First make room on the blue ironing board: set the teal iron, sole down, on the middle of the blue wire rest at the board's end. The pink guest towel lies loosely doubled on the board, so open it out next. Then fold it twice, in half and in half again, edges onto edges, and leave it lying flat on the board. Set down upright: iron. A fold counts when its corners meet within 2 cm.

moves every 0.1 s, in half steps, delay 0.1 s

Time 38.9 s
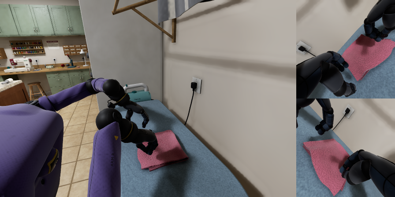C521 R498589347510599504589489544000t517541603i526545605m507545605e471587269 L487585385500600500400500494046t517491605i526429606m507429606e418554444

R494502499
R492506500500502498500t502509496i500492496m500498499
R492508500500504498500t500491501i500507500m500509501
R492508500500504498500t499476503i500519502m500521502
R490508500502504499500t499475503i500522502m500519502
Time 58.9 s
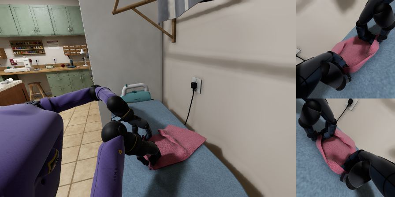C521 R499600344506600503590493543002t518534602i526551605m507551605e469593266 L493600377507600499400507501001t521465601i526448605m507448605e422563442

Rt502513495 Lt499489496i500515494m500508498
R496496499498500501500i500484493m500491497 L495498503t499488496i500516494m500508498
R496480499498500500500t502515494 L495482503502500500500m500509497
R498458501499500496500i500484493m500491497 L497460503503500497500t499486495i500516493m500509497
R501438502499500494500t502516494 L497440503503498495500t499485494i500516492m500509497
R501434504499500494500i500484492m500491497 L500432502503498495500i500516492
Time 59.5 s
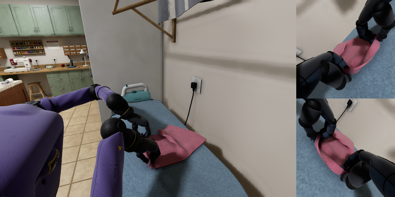C521 R499596344507600502590492543001t518533603i526549606m507549606e470591268 L492596378507600500400507502000t520466603i526451606m507451606e422561442

R501436504499500494500 L500434502503500495500t500484493m500509496
R501444504t502517493i500483491m500490496 L500444502503500495500i500517491m500509496e497472493
R500458502501500496500t502518493 L500456502t500483493e497478495
R500474502 L500474502500500498500e499486496
L498490500m500510496e500500500
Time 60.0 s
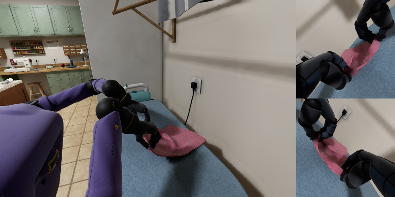C521 R500580345512599502590488543001t518532603i526549607m507549607e472582272 L493581379512599503401512501000t520466603i526451606m507452606e421553440

R498496500i500482491 Le502504499
Rm500489496 L498498500
Rt502519492 Lt500482493i500517491
Rm500489495
Ri500482490 Lt500482492
R498492500500500498500t502520492 L498492500t500482492i500518490m500511495
R498472500499498496500 L496472499501500496500
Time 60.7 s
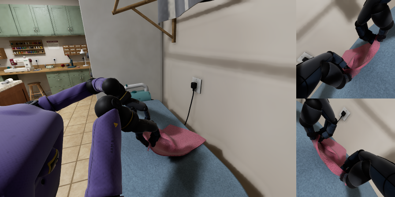C521 R500579346512599503590488543000t518532604i526548607m507548607e472581272 L493580379512599503401512501000t520466604i526451607m507452607e421553440

R496448501500496492500e503456497 L492448500502500492500
R494422501502496490500m500489495e504436493 L490422500503498488500
R494404499503496486500t502520491e501436502 L490404500503498486500
R492398500503496486500i500481490e498438508 L488398497503500486500
R490398500503496486500e493428503 L486396499503498486500
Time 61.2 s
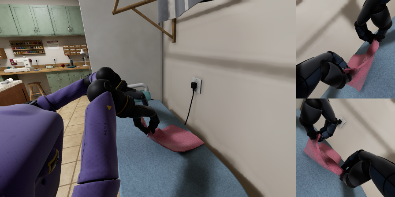C521 R500564346520598504587480545000t518532604i526548607m507548607e472569272 L492564379520598505402520500000t520466604i526452607m507452607e419545439

R484396498504496484500e490428500 L480396497504498484500
R479396495506496485500t502521491m500488494e488438506 L475396494504498484500
R474398496506498485500e486440507 L471398493504496484500
R470400495506498485500e480430499 L466398494504494484500
R461402493503498486500e478432497 L459404493503496486500
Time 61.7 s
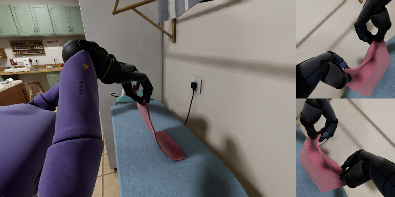C521 R496536345533594509582467547000t518533604i526548608m507548608e469550273 L487536378533594509406533499000t520466604i526452607m507452607e414532435

R449412488502498490500e471430493 L445412487502496490500
R429444486500498500500e468434480 L426444483500496500500t500482492
R413472478498500510500e464438471 L410472479498498510500
R401490475496500516500e460442462 L403492478496500516500
R403506478496500518500e458448460 L403508478496500518500
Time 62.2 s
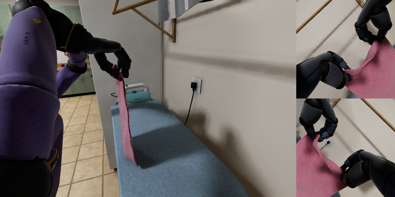C521 R480518342536593510580463547000t518533604i526548608m507548608e461531268 L470518374536593510407536496000t520466604i526452607m507452607e407521432

R415532478494500517500e463462457 L414532480496500518500
R434558483494500517500e482488463 L434556485496500518500e494508517
R469580493497500514500e508518475 L469580493497500514500e494514527
R501592502498500508500 L501594502e503526530
R531590509 L531592509e519538525
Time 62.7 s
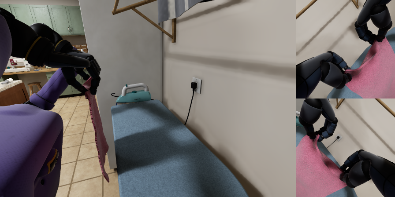C521 R461530337523597506584477548000t518532604i526548608m507548608e454524258 L451530369522597507403523495000t519466604i526452607m507452607e403520435

R552580514500500500500 L554580516
R568568518500500498500 L569568520t500481492i500518490
R577560522501500496500 L577560522501500496500
R581556523501500494500 L579554522
R581554523 L579554524501500494500m500511495
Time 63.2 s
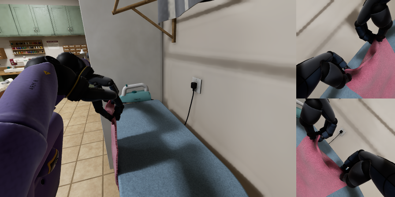C521 R476552341523597506585477548000t518532604i526548608m507548608e462537257 L466552374522597507403523495000t519466604i526452607m507452607e410532441

R579554522503500497500 L581554525
R577554524503500495500 L579554524501500496500
R571552521501500494500 L571552521501500494500i500519490
R563546519501500494500 L562546516501500494500
R556542517501500494500 L556542515501500494500
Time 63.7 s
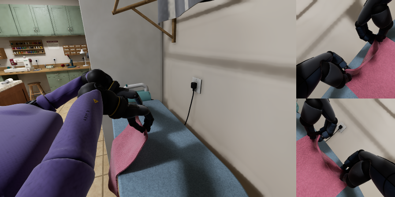C521 R498567348526596507584474548000t518532604i526548608m507548608e467550259 L488567380526596508404526495000t519466604i526452607m507452607e416544442

R552540514501500494500 L552540516501500494500m500512494
R550540514503500495500 L550538516t500480491
R550538514 L550538516501500496500
R550538514501500494500 L550540514501500494500e515526489
R550538516501500494500 L548540513499500494500
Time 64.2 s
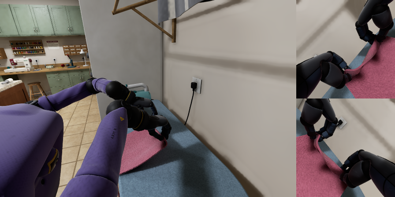C521 R513579352530595509582470548000t518532604i526548608m507548608e470558263 L504579385529595509405530496000t519466604i526452607m507452607e421553440

R548540515501500494500e507522524 L548538515499500494500
R548540513501500494500 L550538516501500494500
R548538513501500494500 L550538516501500494500
R548538513 L548538515501500494500
R540532511501500496500i500481489 L540532511
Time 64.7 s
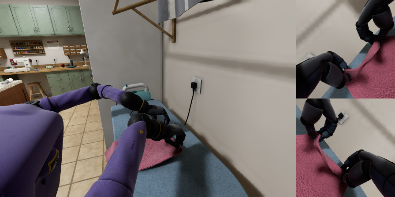C521 R528590356534593509581465548000t518533604i526548608m507548608e472565268 L518590389534594510406534496000t519466604i526452607m507452607e425561437

R529522509503500497500 L529522509501500496500
R513508505 L514510503
R502500500500500498500
hold
hold
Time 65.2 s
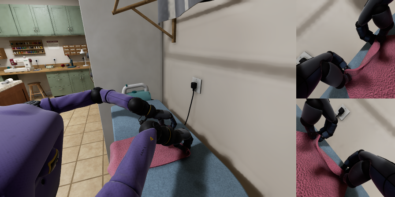C521 R535596359536593510580463547000t518533604i526548608m507548608e472569272 L525596391536593510407537496000t519466604i526452607m507452607e427565434

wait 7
Rt502520491 Lt501481492i500518490m500511495
Rt501512495i500489493m500494496 Lt500489496i500511494m500505497
Rt500499500i500502498m500504499 Lt498503500i500498498m500495499
R498498500t499490501i500510499m500510499 Lt498511501i500490499m500489499
Rt499488502i500510499m500510499 Lt498513502i500489499m500489499
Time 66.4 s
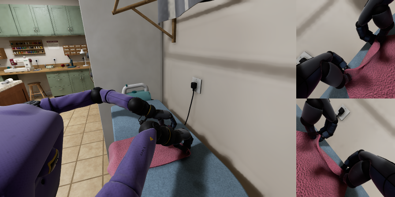C521 R535596359537593510580463547002t518533604i526550607m507550607e472569272 L525596391536593510407537496000t519466604i526451607m507451607e427565434

Rt499487501i500509499m500509499 Lt498512502
Rt500495501i500504500m500504500 Lt499505501i500497500m500497500
Rt500499500i500501500m500501500
Ri500499500m500499500
Ri500499500m500499500
R500496500 L500496500
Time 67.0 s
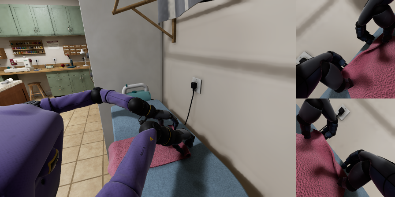C521 R535596359537593510580463547023t517521606i526560606m507560606e472569272 L525596391536593510407537496023t516479606i526441606m507441606e427565434

R512496503501500494500 L513496505501500494500e507500489
R525496508502500490500 L527498508503500488500
R535500510505500487500 L535498510505500487500
R536496512506500485500 L535498510505500487500
R537496510506500485500e500508527 L536498512504500484500
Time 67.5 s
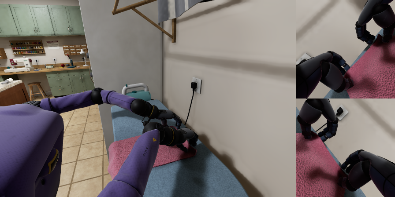C521 R540596360542590512578457547022t517521606i526559606m507559606e472570274 L531596393542590512410543497023t516479606i526441606m507441606e428566432

R535498510505500487500 L536500512504500484500
R533496508503500486500 L532500512505498487500
R527498508503500488500 L527498506505500489500
R513496505 L514496503
L501496502
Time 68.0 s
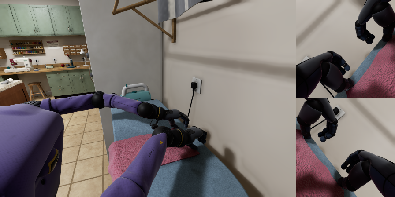C521 R551596363553584515572447545022t517521606i526559606m507559606e472573280 L541596396553584516415553499023t516479606i526441606m507441606e431569426

hold
hold
R485478494499500504500t500493500i500507500m500507500 L482478496497500503500t500506500i500494500m500494500
R467456490498500510500t500488500i500512500m500512500 L465456490495500511500t500511500i500488500m500488500
R444438483496500519500 L442438483494500519500e488450518
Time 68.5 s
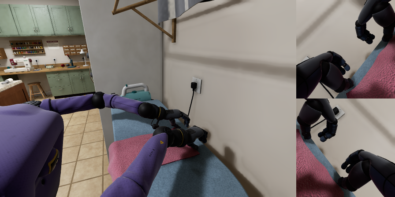C521 R550594363552584515572447545024t517520606i526560606m507560606e472572280 L541595396552584515415553499024t516480606i526440607m507440607e431569427

R425438479492500527500 L425438479492500525500e482448525
R411450475491500529500 L412450473491500529500e482452523
R403468474490500533500 L402468471490500533500
R400476471490500533500e493468470 L398476470490500533500
R398482470491500529500e494472474 L398484472493500529500
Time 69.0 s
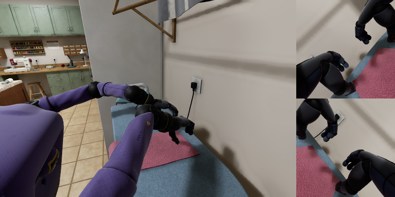C521 R530581357531595510582468547046t517509606i526571606m507571606e471561271 L520582389532594509405532495045t516490606i526429606m507429606e425556435

R396492470493500523500e493484468 L396492472495500523500
R396504470494500517500e494492466 L394504469496500518500
R396512470497502514500e494498466 L396510472497500514500
R396514470497502512500e494500466 L396514472495500511500
R400514471498500510500 L398514472496500509500
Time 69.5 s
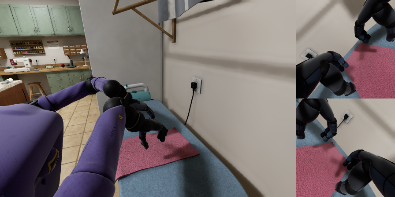C521 R501581349513599504586487549046t517509606i526571606m507571606e469556261 L492582382513599504401513494045t516490606i526429606m507429606e419551442

R406512472496500509500 L405514474498500510500
R425510479498500508500 L427510479498500508500
R448506484499500506500 L448506484499500506500
R473504492 L473504492
L490500498
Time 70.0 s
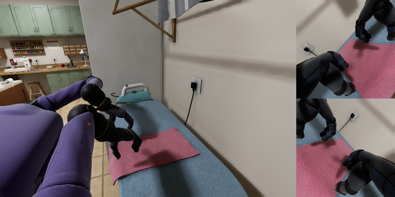C521 R480585342506600502587494549046t517509606i526571606m507571606e468556255 L470585375506600501400506494045t516490606i526429606m507429606e416551445

hold
hold
R519496506501500494500t500507500i500494500m500494500 L521496505501500494500t500494500i500506500m500506500
R544498514503500488500t500503500i500496500m500497500 L546498513503500488500t501498500i500502500m500501500e503502497
R569500522504500482500t500508500i500495500 L569500520506500483500t501490499i500507499m500504500
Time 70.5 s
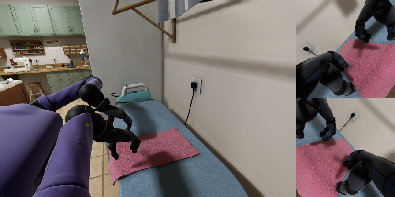C521 R480585342507600502587493549044t517510606i526570606m507570606e468556255 L471585375507600502400507494044t516489606i526430607m507430607e416551445

R584500528507500479500t500504500i500496500m500496500e506510512 L583498523507500479500t500495500i500505500m500505500
R592500529507500477500t500504500i500495500m500495500 L593500525505500477500
R594498528508500475500t500503500i500495500m500495500 L597500526506500475500t500497500i500505500m500505500
R594500530508500473500t500504500i500495500m500495500 L596500528508500475500t500496500i500505500m500505500e518520484
R594500528508500475500t500504500i500496500m500496500 L595502526508500475500t501491498i500506498m500503499e519518480
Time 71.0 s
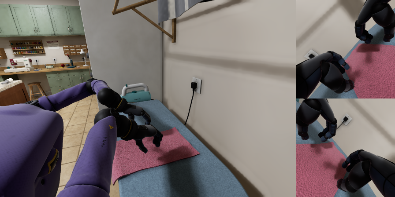C521 R504585350525596508584474548030t517517606i526563606m507563606e470559259 L495586382526596507404526495029t517482606i526437606m507437606e419555443

R588504527507500477500t500506499i500496499m500498500 L589504525506500475500t500498500i500502500m500502500e519522480
R582508525505500477500t501515496i500490497m500495499 L579508522505500479500t500492498i500505498m500503499
R571516522504500481500t500504499i500497499m500499500 L567514520504500482500t499503501i500499501m500499501
R560518518506500485500t500497501i500501501m500501501 L556518517504500484500i500500501m500500501
R554522516505500487500e504522528 L548522515504498484500t500504501
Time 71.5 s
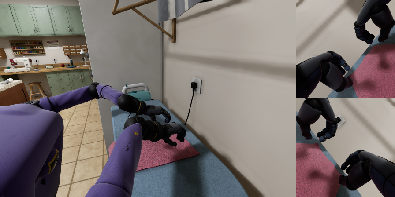C521 R528588357544589512577455546011t517529604i526556605m507556605e472565267 L518588389544589513410544497017t517474605i526442606m507442606e424560438

R552524516505500487500 L546524513503500486500t500502500
R544522512503500488500i500501500m500501500 L539524511502500490500
R533518510502500492500 L529518509502500492500e510518482
R517506506 L515508506501500494500
hold
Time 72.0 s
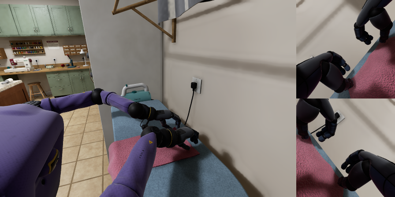C521 R542594361553583515572446544022t517522606i526559607m507559607e472571273 L531595393552584516415553499022t517479606i526441607m507441607e427567434

R496498499
hold
R499498498
L498498500
R500500500 L498500500
L500500500
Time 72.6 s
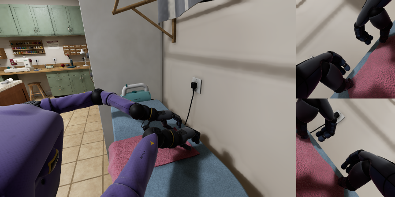C521 R543595361553583515572446544022t517522606i526559606m507559606e472571274 L531595393553583516416554499022t517479606i526441607m507441607e428567434

R500500500 L500500500
R500500500500500498500 L500500500
L500500500
R498498500
R498498500
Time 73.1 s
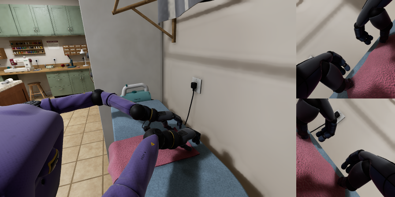C521 R543596361554583516571445544022t517522606i526559606m507559606e472572274 L532596393553583516416554499022t517479606i526441607m507441607e428568433

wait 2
L498498501
R498498500
L500500500
R500500500 L500502500
R500502500 L500502500
R500502500 L500502502
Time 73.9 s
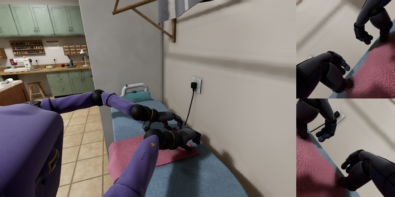C521 R544596362554583516571445544022t517522606i526559606m507559606e472572275 L533597393553583516416554499022t517479606i526441607m507441607e428568433

R502502500 L502502500
R511500505 L513502505
R519500506 L525500508
R523498507 L529496509
R523494505 L529494509
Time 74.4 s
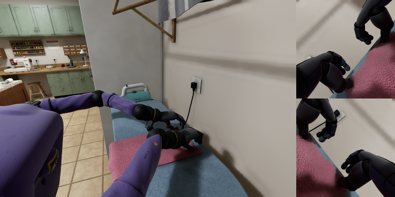C521 R547596363554583516571446544022t517522606i526559606m507559606e472573277 L536597394553583516416554499022t517479605i526441607m507441607e429569431

R523492505 L529492509
R523490507 L529490509
R521490507 L527488508
R518492504 L523490507
R508494502 L512494503
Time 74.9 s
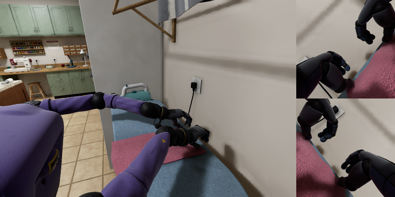C521 R554595364554583515571446544022t517521606i526559606m507559606e472572283 L545596397553583516416554499022t517479606i526441607m507441607e432569423

hold
hold
hold
R486498497 L482498498
R477498495 L467498492
R475500492 L465500490
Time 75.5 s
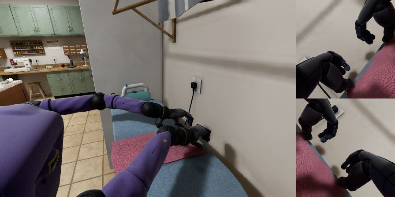C521 R554595365554583516571445544022t517521606i526559606m507559606e472572284 L545596397553583516416554499022t517479606i526441607m507441607e432569423

R477502493 L471504491
L482504496
hold
R496498499
hold
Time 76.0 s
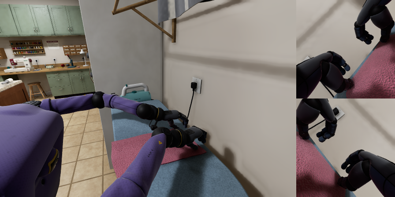C521 R550596363554583516571445544022t517521606i526559606m507559606e472573280 L540597395553583516416554499022t517479606i526441607m507441607e430570428

hold
R498498500 L498498500
R500500500 L500500500
R500502502 L500502500
L500502502
R500502500 L500502502
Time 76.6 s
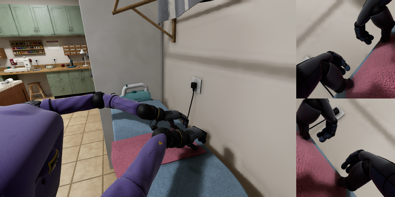C521 R550596364554583516571445544022t517522606i526559606m507559606e472573280 L540597395553583516416554499022t517479606i526441607m507441607e431570427

hold
L500502500
hold
hold
R506502501 L507502504
